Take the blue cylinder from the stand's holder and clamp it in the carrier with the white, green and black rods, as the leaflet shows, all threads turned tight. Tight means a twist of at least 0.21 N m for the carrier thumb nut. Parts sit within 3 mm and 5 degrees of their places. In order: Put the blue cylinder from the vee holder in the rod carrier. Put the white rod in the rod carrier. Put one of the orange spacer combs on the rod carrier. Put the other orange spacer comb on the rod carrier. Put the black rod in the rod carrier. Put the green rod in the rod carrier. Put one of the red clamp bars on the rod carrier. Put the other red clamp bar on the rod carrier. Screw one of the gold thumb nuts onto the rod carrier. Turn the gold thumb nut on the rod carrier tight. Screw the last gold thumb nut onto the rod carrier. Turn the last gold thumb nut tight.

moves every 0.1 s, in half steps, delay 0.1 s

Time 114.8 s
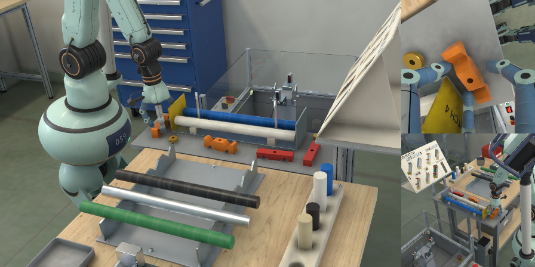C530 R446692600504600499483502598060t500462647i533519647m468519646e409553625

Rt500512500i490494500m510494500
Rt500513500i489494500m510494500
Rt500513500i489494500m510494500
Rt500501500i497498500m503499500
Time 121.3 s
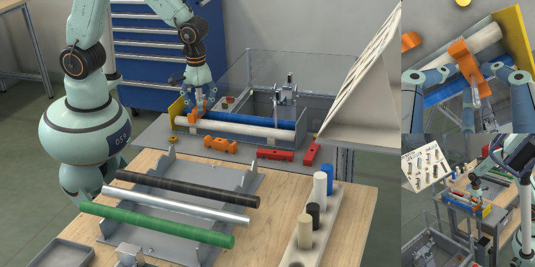C530 R480676596497600502495498600044t500470646i526515647m474515646e421558622

R508386480500510500500
R516388462500520500500
R529410437498536500500
R539442414498548500500
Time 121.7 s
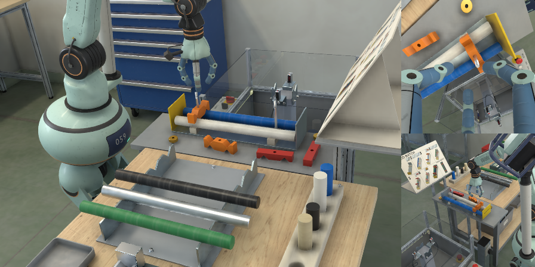C530 R482653592498600502504498600051t500467646i529516647m471517646e412554625

R544486401498554498500
R542528399498554498500
R534572417498544498500
R526604439498534498500
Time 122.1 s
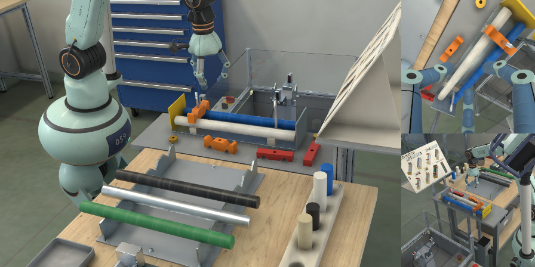C530 R490648573499600501540499592051t500467646i529516647m471517646e421559617

R517616464498520498500
R508614482498510498500
R503590493
R500562498
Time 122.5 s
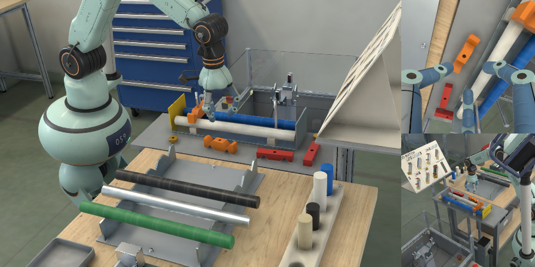C530 R494671564499600501555500584051t500467646i529516647m471517646e432568608

R500532500
hold
R500502500500502500500
hold
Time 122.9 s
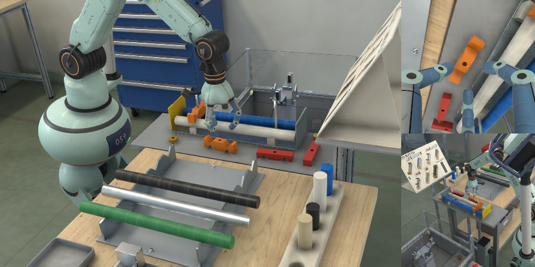C530 R495679564499600500555500584051t500467646i529516647m471517646e434570606

hold
R500516500
R500532500
R500542500
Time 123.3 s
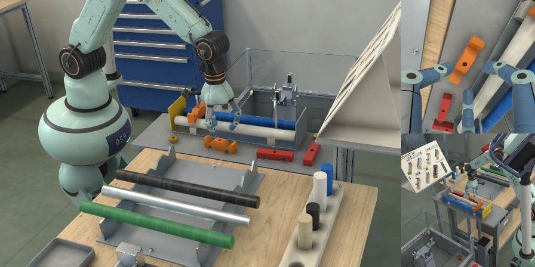C530 R495681564499600501556500583051t500467646i529516647m471517646e435571606

R500544500
R500540500
R500532500
R500518500
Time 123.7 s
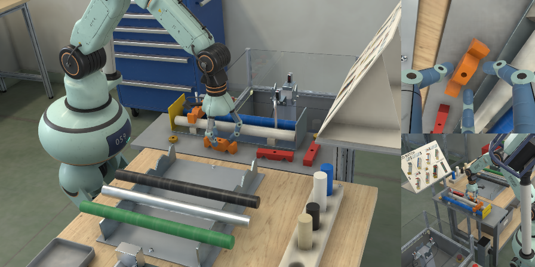C530 R494690564499600501556500583051t500467646i529516647m471517646e438574603

hold
hold
Rt500505500i494497500m505497500
Rt500511500i489494500m510494500
Rt500511500i489494500m510494500
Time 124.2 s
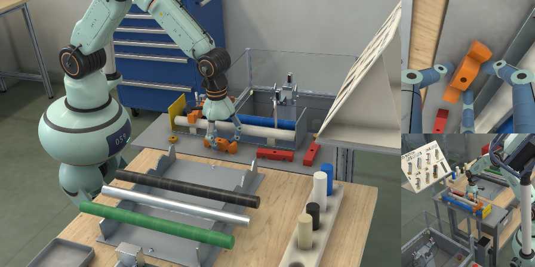C530 R494692564499600501556500583049t500468646i528516647m472516646e439575603

Rt500511500i489494500m510494500
Rt500501499i498499499m501499499
Rt500504497i496496496m503497497
Rt500507495i493493494m507494495
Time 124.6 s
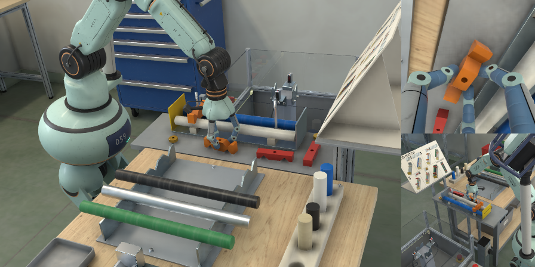C530 R494692564499600500556500583031t500476648i519512648m480512647e439575603

Rt500509496
Rt500510497
Ri495494498m504495498
Ri496493498m504494498
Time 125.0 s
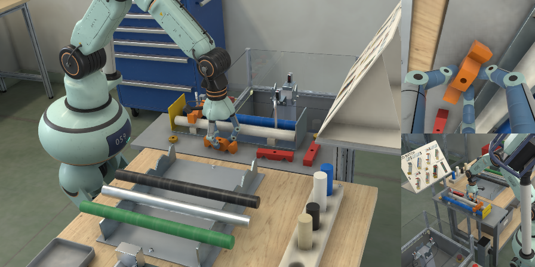C530 R494692564499600501556500583028t500476646i517511645m483511645e439575603

Rt500509497
hold
R500496500m503493498
R500480500
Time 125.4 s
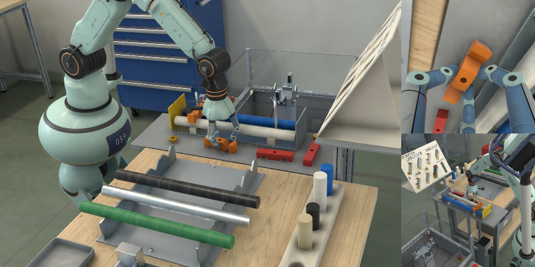C530 R494692564499600501556500583027t500475647i517511645m483511645e439575603

R500458500
R500438500
R502424500500502500500i497492498m503493498
R510408500500510500500
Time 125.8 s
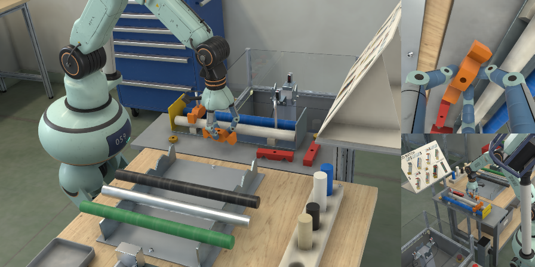C530 R495682564500600500556500583028t500475647i517510645m483511645e436572605

R521396502500520500500
R540398506500536500500
R557414506500554502500t500510496i498493498m501493498
R569440506502566502500
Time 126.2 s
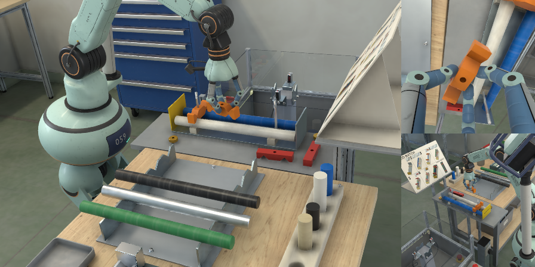C530 R501660564500600500572500570028t500475647i517510646m483510645e432568609

R577466508502572500500
R579484508500572500500
R579494508500574500500
R579502508500576500500
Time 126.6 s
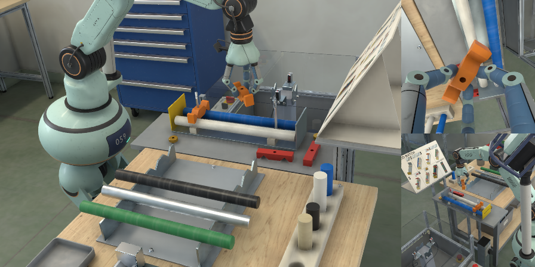C530 R517653566499600501597501523028t500475647i517510646m482510645e441575608

R575504509500572500500
R571506507500568502500
R562508505501558504500
R546512503503542505500
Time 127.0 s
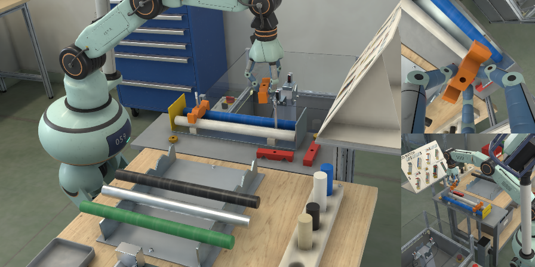C530 R533654568497600501596503471028t500475647i517510646m482510645e454590605

R529516502503526505500
R513510501500514502500
R502504502500504500500
hold
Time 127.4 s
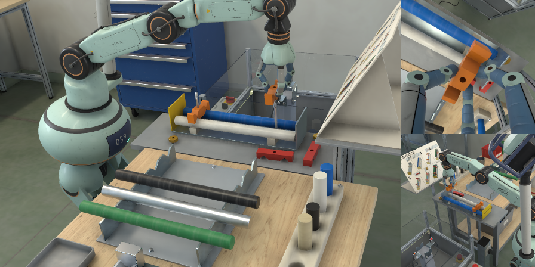C530 R538656569495600503589506455028t500475647i517510646m482510645e464609602

hold
hold
hold
R500502498
R502506498
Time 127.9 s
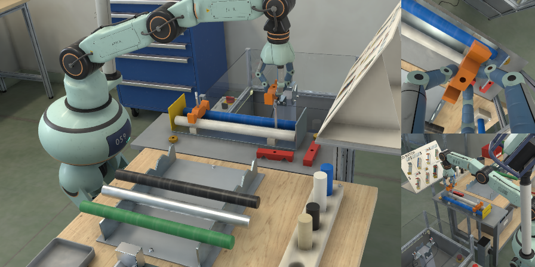C530 R538656569495600503589506455028t500475647i517510646m482510645e463609602

R503510497500498502500
R503510497
R502512498
R500510500
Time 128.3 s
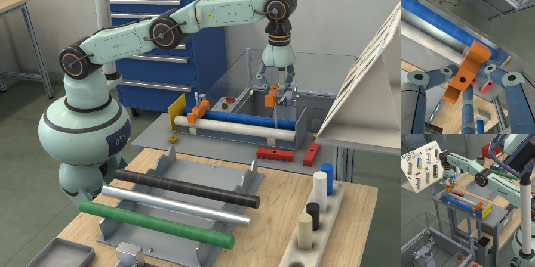C530 R539658568494600504590507456028t500475647i517510646m482510645e465614601

R500510500500498500500
R500512500
R500510500
R500504500
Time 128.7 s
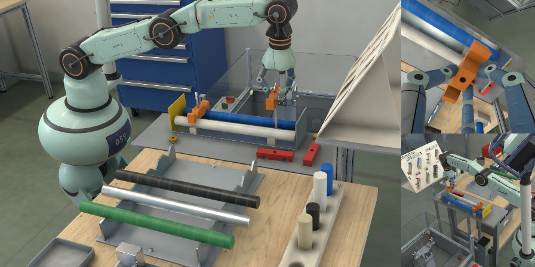C530 R539661568494600504590507457028t500475647i517510646m482510645e465613602

hold
R500500500
hold
hold
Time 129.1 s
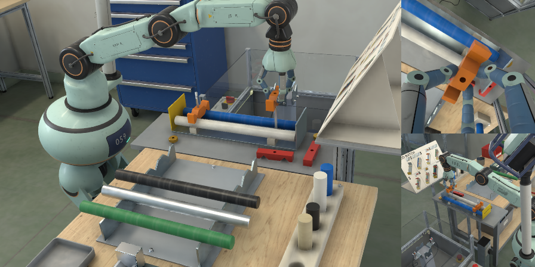C530 R539661568494600504590507457028t500475647i517510646m482510645e464612602

R500520500
R500544500
R500560500502502500500
R500564502
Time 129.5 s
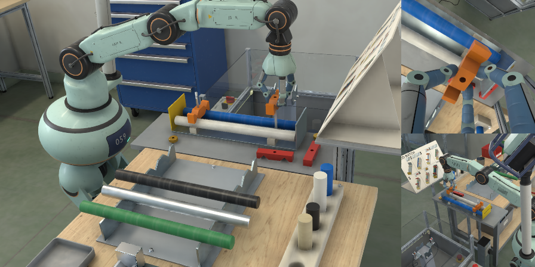C530 R539666568494600504590507457028t500474647i517510646m482510645e464610602

R500558500
R500546500
R500534500
R500520500t500509496i498495498m501496499
